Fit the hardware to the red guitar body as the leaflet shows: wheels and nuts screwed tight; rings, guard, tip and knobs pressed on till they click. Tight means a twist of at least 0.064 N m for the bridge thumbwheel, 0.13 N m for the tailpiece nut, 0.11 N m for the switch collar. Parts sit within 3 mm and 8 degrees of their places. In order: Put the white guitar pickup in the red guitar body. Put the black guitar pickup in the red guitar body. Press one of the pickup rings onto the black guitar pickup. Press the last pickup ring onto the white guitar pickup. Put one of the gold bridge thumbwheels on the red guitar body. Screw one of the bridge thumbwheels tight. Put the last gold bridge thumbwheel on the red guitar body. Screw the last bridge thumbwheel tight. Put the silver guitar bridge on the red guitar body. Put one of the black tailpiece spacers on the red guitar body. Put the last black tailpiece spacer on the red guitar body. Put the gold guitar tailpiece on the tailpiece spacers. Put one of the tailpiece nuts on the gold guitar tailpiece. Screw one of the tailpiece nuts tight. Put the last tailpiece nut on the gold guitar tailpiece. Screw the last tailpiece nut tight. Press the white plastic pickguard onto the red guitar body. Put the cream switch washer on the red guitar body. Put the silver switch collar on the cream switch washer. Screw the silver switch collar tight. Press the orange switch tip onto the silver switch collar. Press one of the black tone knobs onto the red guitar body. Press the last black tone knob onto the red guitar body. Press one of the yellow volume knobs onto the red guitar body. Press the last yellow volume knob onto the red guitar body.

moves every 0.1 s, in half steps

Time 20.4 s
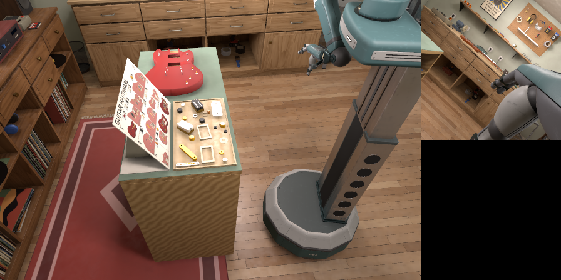C547 R612682542485588544481454586096t515488623i521606624m504606625e612586556

hold
R495500512
R488498530
R486498544
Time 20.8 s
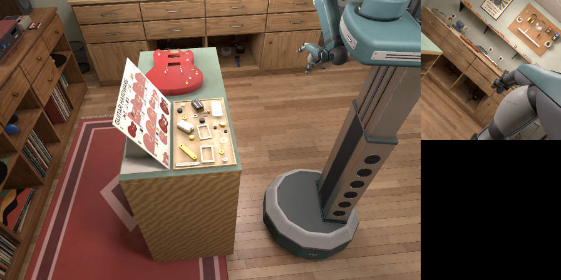C547 R611682545484588544480454586096t515488623i521606624m504606625e612583556

R485498549499500499500
R482498549499498499500
R483498547
R483498545497500500500
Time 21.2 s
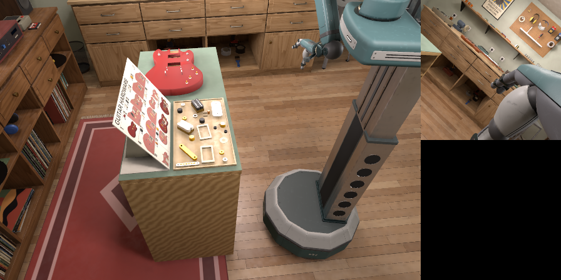C547 R607682556485589543479454587096t515488623i521606624m504606625e611575557

R486494542496500499500
R494482521489500498500
R505466488477500492500
R506456481468500490500
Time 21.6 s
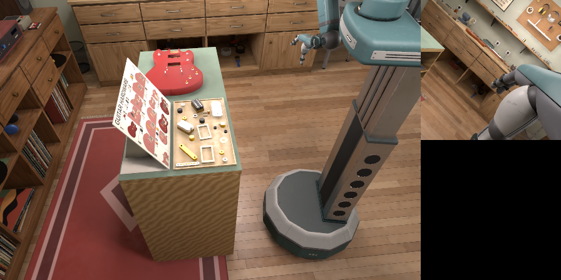C547 R607677558488594532478466591096t515488623i521606624m504606625e611563556

R500456500467500491500
R499456507467500491500
R504454493466500490500
R505456488468500490500
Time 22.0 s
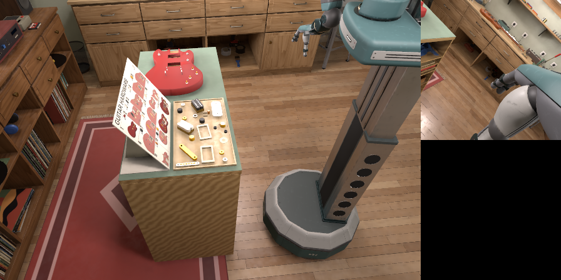C547 R607668556494599510477489597096t515488623i521606624m504606625e613537550

R500464500474500493500
R496478510483500495500
R496490510491500498500
hold
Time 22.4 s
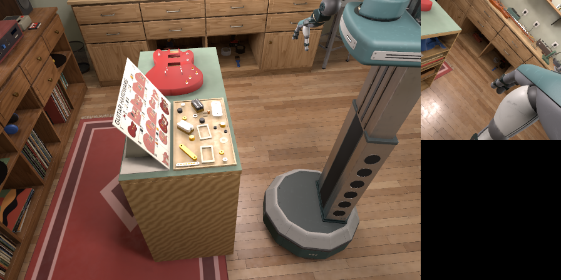C547 R607665557497600499477500597096t515488623i521606624m504606625e615525543

hold
hold
R500504500
R500514500e500514500
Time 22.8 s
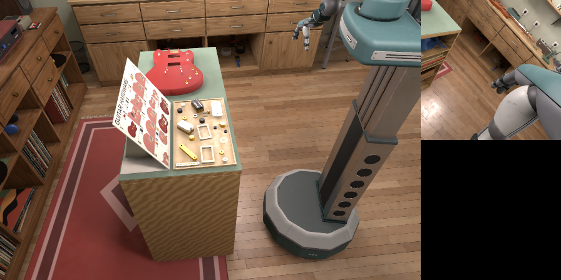C547 R607665557497600500477500597096t515488623i521606624m504606625e615525543

R500528500e500526497
R500540500e500540497
R500550500e499550504
R500554500e499554507
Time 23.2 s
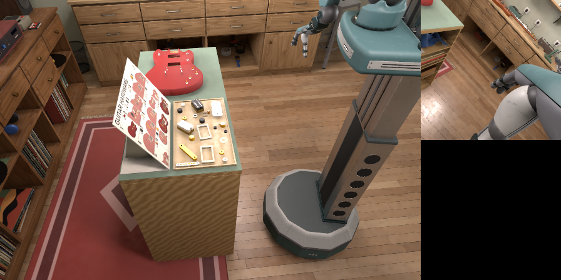C547 R607673557497600500477500597096t515488623i521606624m504606625e615533543

R500552500e499552504
R500550500e499550501
R499546499e500546500
R500544500e501542499
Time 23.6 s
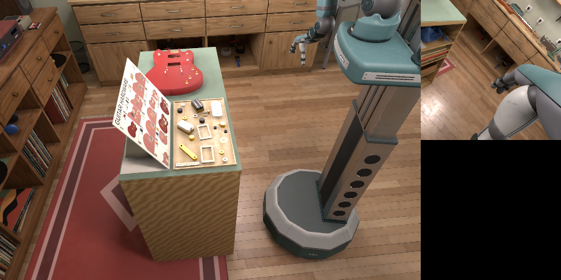C547 R607684557497600500477500597096t515488623i521606624m504606625e615544544

R500544500e501544499
R500548500e500548500
R500548500e500546500
R500548500e500546500
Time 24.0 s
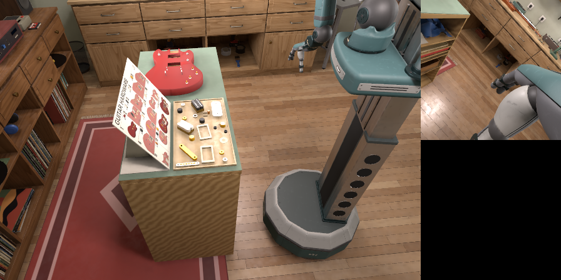C547 R607694557497600500477500597096t515488623i521606624m504606625e615553544

R500542500e501540496
R500530500e502528491
R500516500e501514493
hold
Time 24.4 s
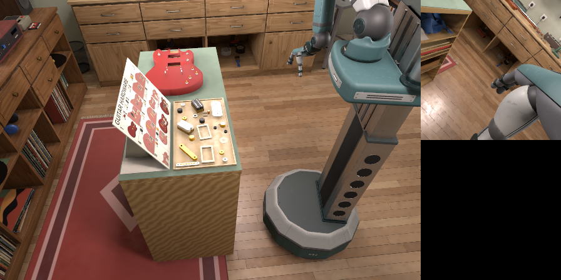C547 R607699557497600500477500597096t515488623i521606624m504606625e615560543

hold
hold
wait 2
Rm500498500
Ri498500500m500481499
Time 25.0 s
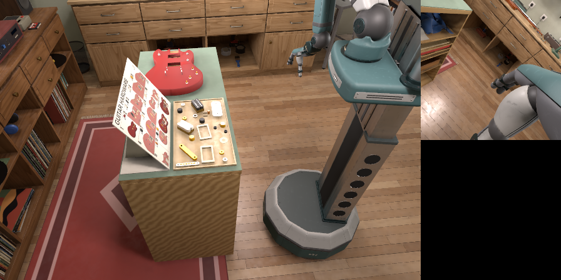C547 R607700557497600500477500597096t515488623i521606624m504605625e615560543

Ri496500500m500456485
Ri495500500m501445462
Rm502459456
Ri498500500
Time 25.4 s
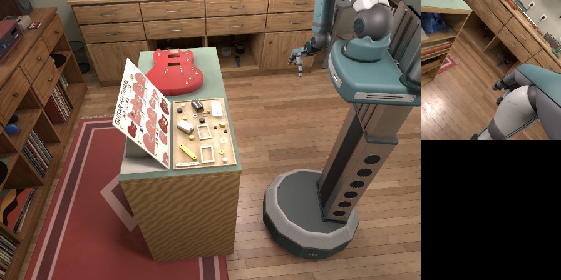C547 R607700557497600500477500597072t515488623i516604624m505546585e615560543

Rm501496487
Rm501499493
Rt500501500i499499500
R487500491499498501500t500508502i499492502
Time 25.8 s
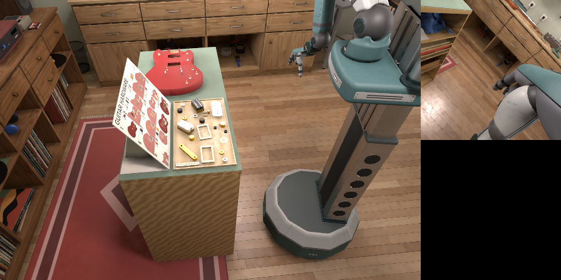C547 R607700557497600500477500597070t515489623i515604624m506544575e615560543

R468502479497492503500t500507502i500494502m500500498
R443502464499486504500t500508501i500493501m500500499
R423504451499482507500t500505501i500494501
R409504443496478510500t500510502i500489502m500500497
